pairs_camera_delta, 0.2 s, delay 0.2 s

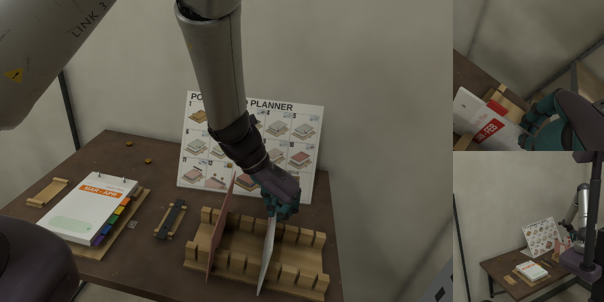R 107 134 624, -5 85 53, 97 16 -16, 0, tips 15 40 124, 24 54 125, 7 54 125, -9 41 58, -21 40 53. Base. Camera 592, 7 -84 -53

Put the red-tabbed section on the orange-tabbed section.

position x=+6 y=-37 z=-25 rotation rx=+0.0 ry=+0.1 rz=-0.1 thumb thumb_x=+3 thumb_y=+24 thumb_z=-11 index index_x=-2 index_y=-11 index_z=-5 middle middle_x=-1 middle_y=-10 middle_z=-6 ring ring_x=-1 ring_y=+1 ring_z=-2 little little_x=+0 little_y=+0 little_z=-1 | base forward=+0 left=+0 turn_left=+0.0
